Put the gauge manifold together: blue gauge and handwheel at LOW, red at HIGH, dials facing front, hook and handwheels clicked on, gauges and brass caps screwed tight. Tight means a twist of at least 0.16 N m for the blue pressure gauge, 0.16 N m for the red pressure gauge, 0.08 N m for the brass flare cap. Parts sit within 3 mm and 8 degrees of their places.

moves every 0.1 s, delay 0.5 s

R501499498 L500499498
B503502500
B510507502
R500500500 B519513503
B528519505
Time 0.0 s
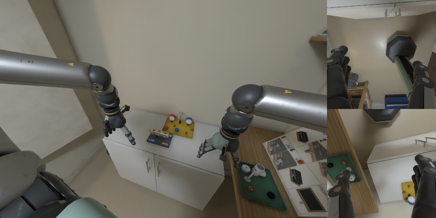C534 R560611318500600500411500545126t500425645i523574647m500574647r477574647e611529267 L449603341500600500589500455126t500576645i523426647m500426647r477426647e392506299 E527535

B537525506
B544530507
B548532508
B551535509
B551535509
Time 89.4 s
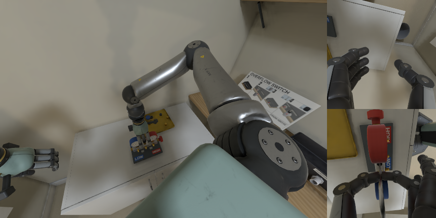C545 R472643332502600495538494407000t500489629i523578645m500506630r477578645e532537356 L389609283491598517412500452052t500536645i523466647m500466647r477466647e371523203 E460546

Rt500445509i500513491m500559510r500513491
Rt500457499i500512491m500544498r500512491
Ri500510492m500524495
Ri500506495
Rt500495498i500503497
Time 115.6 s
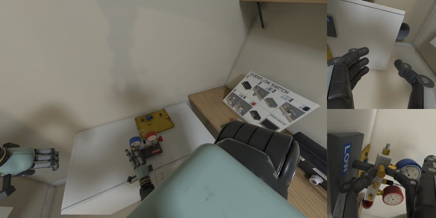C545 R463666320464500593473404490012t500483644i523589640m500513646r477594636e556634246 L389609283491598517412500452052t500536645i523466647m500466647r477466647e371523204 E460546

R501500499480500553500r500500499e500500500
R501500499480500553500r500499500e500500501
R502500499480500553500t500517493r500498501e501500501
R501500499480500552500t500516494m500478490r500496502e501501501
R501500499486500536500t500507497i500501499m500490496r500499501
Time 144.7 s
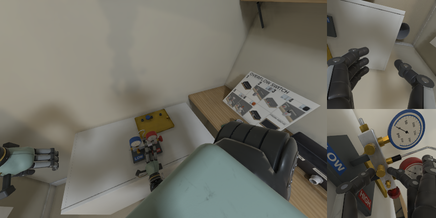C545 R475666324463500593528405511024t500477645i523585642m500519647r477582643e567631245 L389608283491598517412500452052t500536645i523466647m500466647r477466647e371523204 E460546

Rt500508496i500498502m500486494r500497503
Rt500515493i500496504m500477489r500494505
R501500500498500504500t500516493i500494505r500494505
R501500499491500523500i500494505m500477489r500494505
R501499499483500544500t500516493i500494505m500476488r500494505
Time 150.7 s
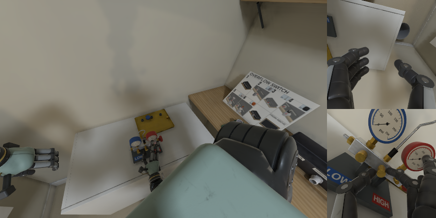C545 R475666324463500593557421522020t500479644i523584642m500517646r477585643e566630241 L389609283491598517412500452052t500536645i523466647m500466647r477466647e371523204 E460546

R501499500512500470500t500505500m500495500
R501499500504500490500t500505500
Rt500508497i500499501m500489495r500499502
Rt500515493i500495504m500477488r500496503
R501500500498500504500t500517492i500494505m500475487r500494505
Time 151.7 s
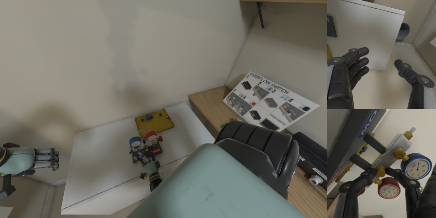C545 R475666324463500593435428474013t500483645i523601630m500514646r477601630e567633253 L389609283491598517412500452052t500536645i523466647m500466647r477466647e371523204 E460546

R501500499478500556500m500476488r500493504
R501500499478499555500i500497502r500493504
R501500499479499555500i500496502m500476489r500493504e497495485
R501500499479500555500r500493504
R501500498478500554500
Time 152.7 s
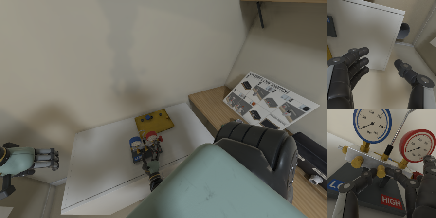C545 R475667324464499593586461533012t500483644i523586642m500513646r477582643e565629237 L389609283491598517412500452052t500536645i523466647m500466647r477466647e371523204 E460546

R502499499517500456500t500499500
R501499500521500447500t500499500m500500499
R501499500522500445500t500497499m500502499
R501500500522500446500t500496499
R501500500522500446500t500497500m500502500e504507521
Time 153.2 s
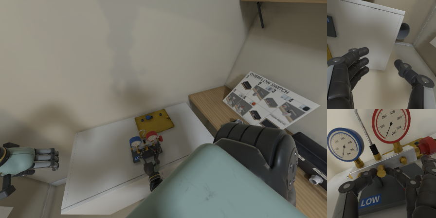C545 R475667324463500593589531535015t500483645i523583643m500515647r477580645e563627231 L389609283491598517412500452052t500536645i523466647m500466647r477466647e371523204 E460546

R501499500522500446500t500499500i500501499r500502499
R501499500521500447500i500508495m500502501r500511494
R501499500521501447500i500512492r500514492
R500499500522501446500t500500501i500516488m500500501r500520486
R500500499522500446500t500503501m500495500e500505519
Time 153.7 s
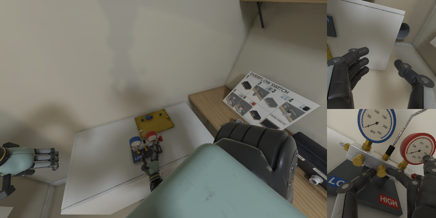C545 R475666324463500593571436528020t500480644i523585642m500517646r477580644e566630239 L389608283491598517412500452052t500536645i523466647m500466647r477466647e371523204 E460546

R501500500520500450500
R502500500512500469500t500505500m500494500r500503497
R501499500504500489500t500505500m500497500
Rt500505498i500499501m500492497
Rt500511495i500495504m500482491r500495504
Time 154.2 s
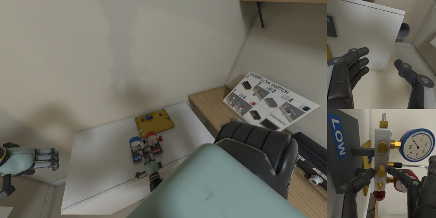C545 R475666324464500593488401495023t500478644i523594637m500519647r477591638e567633249 L389609283491598517412500452052t500536645i523466647m500466647r477466647e371523204 E460546

R501499500499500504500t500514494i500494505m500478489r500494505
R501499500491500523500t500513495i500494505m500481491r500494505
R502499499482500544500t500515494i500494505m500478490r500494505
R502499499479500553500t500516493i500494505m500477489r500494505
R502499499478500555500i500493505r500493505e498496485
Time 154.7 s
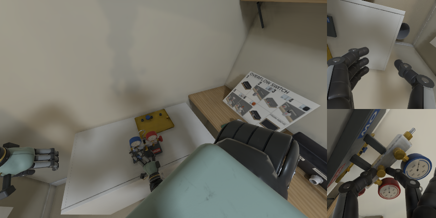C545 R475666324463500593435428474015t500482645i523602629m500515647r477602629e568634254 L389609283491598517412500452052t500536645i523466647m500466647r477466647e371523204 E460546

R502499499478500555500i500493504r500493504
R502500499478500556500i500493504r500495503
R502500499478500555500t500515494i500493504r500494503
R502500499478500554500i500493504r500493504
R502500499479500555500i500493504e495495484
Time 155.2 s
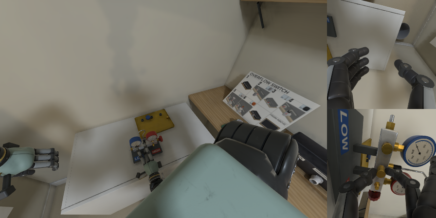C545 R475666324463500593484402494013t500483644i523594636m500513646r477594636e567632248 L389609283491598517412500452052t500536645i523466647m500466647r477466647e371523204 E460546

R502500498478500556500r500494503
R501500498478499555500
R501501498480500550500t500512496i500499500m500483493r500498501
R501500498488500532500t500504499i500501500m500494498r500501499
R501500498498500506500t500499500i500502499m500501500r500502499
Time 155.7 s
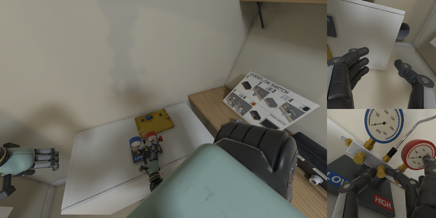C545 R475666325464500593575441529012t500483644i523584642m500513646r477585642e565630239 L389609283491598517412500452052t500536645i523466647m500466647r477466647e371523204 E460546

R501500499509500478500e505504510
R501500499517500456500t500499499
R501499500520500448500m500500499r500501500
R501499500522500445500t500497499m500502499
R501499500522500445500t500497500
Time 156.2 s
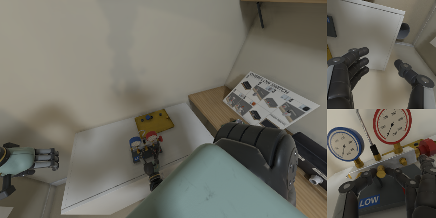C545 R475667324464500593588532534013t500483645i523579645m500514646r477579645e562626230 L389609283491598517412500452052t500536645i523466647m500466647r477466647e371523204 E460546

R501499500521500446500t500497500m500502500e505507521
R500499500521500446500t500499500i500502499m500502500r500502499
R500499500521500447500i500512493m500502501r500511493
R501499499522500445500t500500501i500514492r500515490
R501499499522500446500i500519487m500500501r500518487
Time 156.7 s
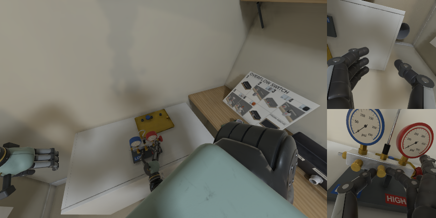C545 R475667324464500593583454532018t500481644i523581644m500516646r477582643e565629238 L389609283491598517412500452052t500536645i523466647m500466647r477466647e371523204 E460546

R501500500522500445500t500503500m500496500
R500500501520500450500t500505500m500495500e499505518
R500500500513500468500m500495500
R501499500504500490500t500505500m500496500
Rt500504499m500494498
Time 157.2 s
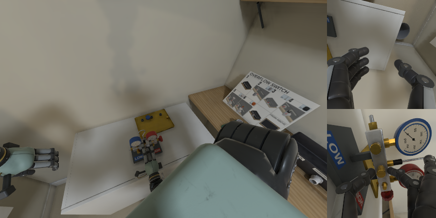C545 R475666324463500593510401504023t500479644i523587641m500519646r477587641e567632248 L389609283491598517412500452052t500536645i523466647m500466647r477466647e371523204 E460546

Rt500511495i500495504m500482491r500497502
R501499500499501504500t500516493i500494505m500475487r500494505
R501499499492500520500t500515493i500494505m500478489r500494505
R502499499485500537500t500516493i500494505m500477489r500494505
R502499499482500545500i500494505r500494505
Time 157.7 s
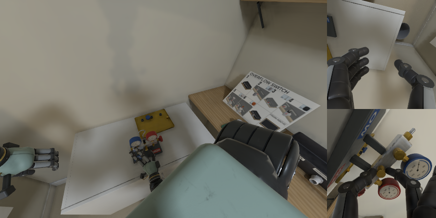C545 R475666324463500593435428474016t500482645i523602629m500515647r477602630e567634254 L389608283491598517412500452052t500536645i523466647m500466647r477466647e371523204 E460546

R502499499481500548500t500516493i500493505m500476489r500493505
R502499499482500547500t500517493i500493504r500493505e499497488
R502499499482500547500
R502500499481500548500t500516493i500494503r500496502
R502500499481500547500i500493504m500477489r500498501
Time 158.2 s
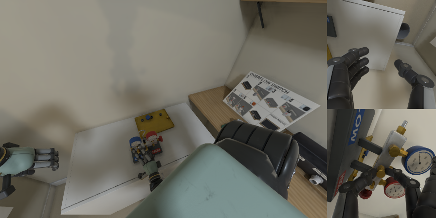C545 R475666324463500593451415481012t500483644i523597634m500513646r477597634e567633251 L389609283491598517412500452052t500536645i523466647m500466647r477466647e371523204 E460546

R502500499481500547500
R502500499482500547500t500515494i500493503m500478490r500496502
R502500499482500547500e496495487
R501500499483499544500t500511496i500498501m500483493r500498501
R501500499489499527500t500504499i500502499m500494498r500502499
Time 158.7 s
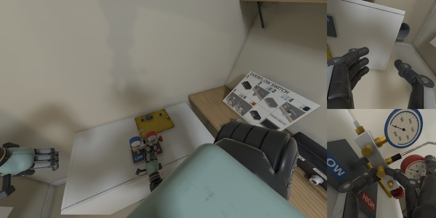C545 R475666324464500593545412517012t500483644i523587640m500513646r477588641e566631243 L389608283491598517412500452052t500536645i523466647m500466647r477466647e371523204 E460546

R501500499497500506500t500499500i500503499m500500499r500503498
R501500499508500481500m500501500
R501499499515500462500t500499500
R501499500518500454500i500501500
R501499500519500453500t500497499m500502499
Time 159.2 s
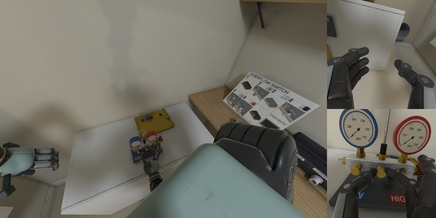C545 R475666325464499593592487536012t500483644i523578645m500513646r477583643e564628236 L389609283491598517412500452052t500536645i523466647m500466647r477466647e371523204 E460546

R501499500519500454500t500496499e504506518
R501499500518500454500m500503499
R501499500518500453500t500499500i500504497m500503500r500504498
R501500499518500453500i500511493r500509494
R500499499519500453500t500500501i500516490m500502501r500512492
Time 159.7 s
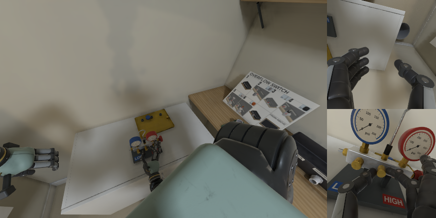C545 R475666324464500593579447531017t500481645i523582644m500516647r477586641e565629239 L389609283491598517412500452052t500536645i523466647m500466647r477466647e371523204 E460546

R500499500519500454500i500517488m500500501r500513490e499505517
R501499500519500453500t500503501m500497501
R501500500517501457500t500504500m500496500
R501500500511501474500t500505500m500495500
Rt500505500m500495500
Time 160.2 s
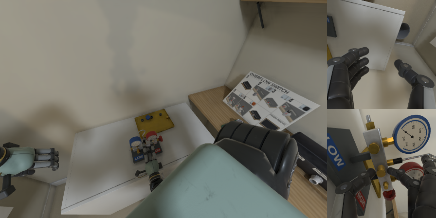C545 R475666324463500593506400503023t500478644i523585641m500519646r477590639e567632247 L389609283491598517412500452052t500536645i523466647m500466647r477466647e371523204 E460546

Rt500503499m500495498
Rt500509496i500497502m500486494r500498502
R501499500499500503500t500516493i500494505m500477488r500495505
R501499500493500517500i500494505m500478489r500492507
R501499499487499532500t500516493i500494505m500477489r500493506
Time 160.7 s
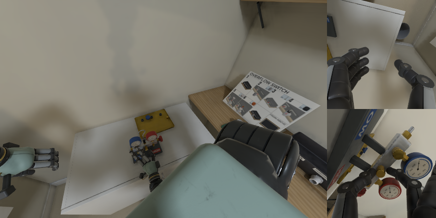C545 R475666324464500593436427475018t500481645i523602630m500517647r477602630e567634254 L389609283491598517412500452052t500536645i523466647m500466647r477466647e371523204 E460546

R502499499485499539500t500517492i500494505m500476488r500494505
R502499499484500540500t500519492i500493505m500474487r500494504e499498491
R502499499484500539500i500493504
R502499499485500537500i500496503r500497502
R502499499491500523500i500495503r500495503
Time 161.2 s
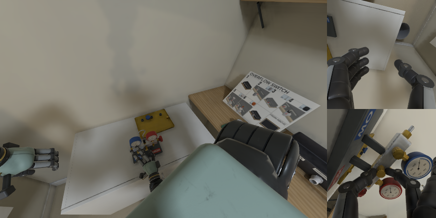C545 R475666324464500593439425476013t500483644i523598633m500513645r477599633e567634253 L389609283491598517412500452052t500536645i523466647m500466647r477466647e371523204 E460546

Ri500494503
Ri500498501
Ri500498501m500475488r500497501
R501499499499500502500t500518492i500497502r500497501
R501499499496500511500
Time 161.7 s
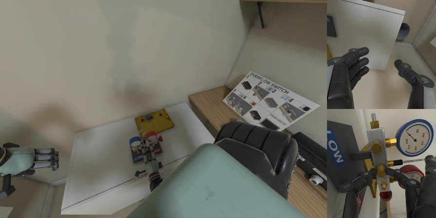C545 R475666325463500593506400502012t500483644i523589640m500513645r477589639e567632247 L389609283491598517412500452052t500536645i523466647m500466647r477466647e371523204 E460546

R501499499493500518500i500498501r500496502
R501499499495500513500m500476488r500495502
R500499498498500506500
hold
Rt500517493i500499500m500477489
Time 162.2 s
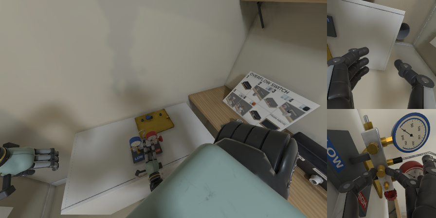C545 R475666325463500593519402507012t500483644i523585642m500513645r477584642e567632246 L389609283491598517412500452052t500536645i523466647m500466647r477466647e371523204 E460546

R499498498499500502500
R499499498496500511500
R499499498493499518500t500516493i500497501m500478490
R499498498495499514500
hold
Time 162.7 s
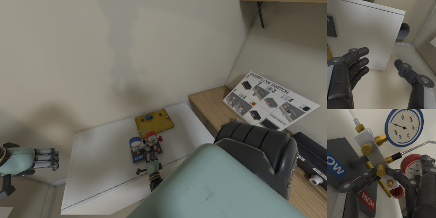C545 R475667325464500593536408514012t500483644i523582644m500513645r477578645e567631244 L389609283491598517412500452052t500536645i523466647m500466647r477466647e371523204 E460546

Rm500478490
Rt500515494m500479490
R501499499500500500500t500511495m500484493
Rt500504499m500494498
R501499498500500499500t500499500m500501500
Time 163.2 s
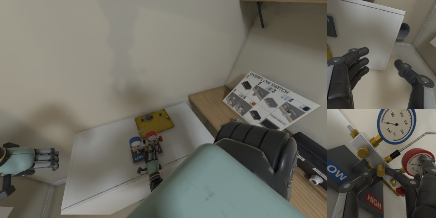C545 R475667325463500593552417520012t500483644i523579645m500513646r477578645e566631243 L389609283491598517412500452052t500536645i523466647m500466647r477466647e371523204 E460546

R501499496
R503499493500500501500t500499500
R506499487m500500499
R511499482499500499500t500499500
R522498483495500494500t500497500i500503499m500504500r500503499
R533497490490500489500i500513493r500512493e537484498
R542496507488500485500i500517491m500504501r500514492
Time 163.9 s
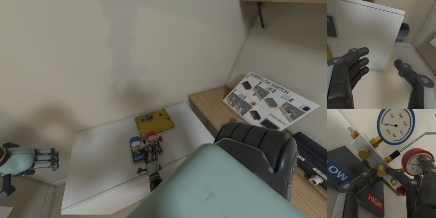C545 R475666324464500593552417520017t500482645i523578645m500516646r477578645e566631242 L389609283491598517412500452052t500536645i523466647m500466647r477466647e371523204 E460546

R545494523489500483500i500518488r500514492
R543494534490500481500t500499500i500513491r500511493
R538494540490500481500i500508493m500501500r500509493
R534494544490500482500i500505496r500508493
R531495547490500481500e513501532
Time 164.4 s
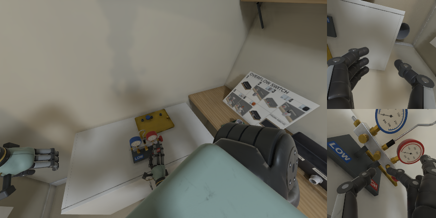C545 R486666317464514592543414529021t500479645i523585642m500518646r477584642e577625239 L389609283491598517412500452052t500536645i523466647m500466647r477466647e371523205 E460546

R527495550490501481500r500503498e503507536
R522495551489501482500
R517495552488501483500r500501500
R513495554487502484500
R508497553484501486500
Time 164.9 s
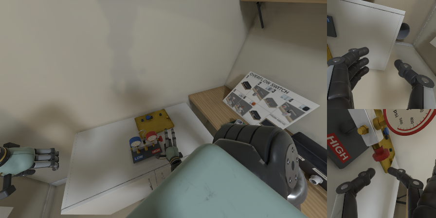C545 R508664338474543587511412547024t500478645i523602630m500520646r477599631e594619249 L388609283491598517412500452052t500536645i523466647m500466647r477466647e371523204 E460546

R504497553482501487500
R501498551480501490500
R497499549478501492500
R493503542477499495500
R490504540476498498500
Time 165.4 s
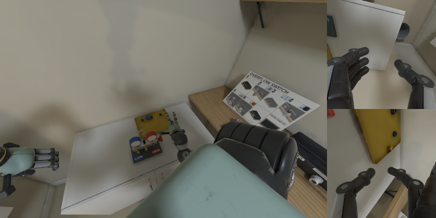C545 R517662366493566574485426565025t500478645i523602629m500520646r477603629e591625271 L389609283491598517412500452052t500536645i523466647m500466647r477466647e371523204 E460546

R488508534475498501500
R488509530475498502500
R490515522477497502500
R493518514480497503500
R496512506488499502500
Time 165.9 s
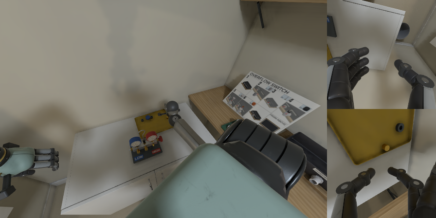C545 R516663393505590542475460588025t500478645i523602630m500520646r477602629e562634292 L389609283491598517412500452052t500536645i523466647m500466647r477466647e371523204 E460546

hold
R501499499501500500500
R501498499
R501501499
R500512500
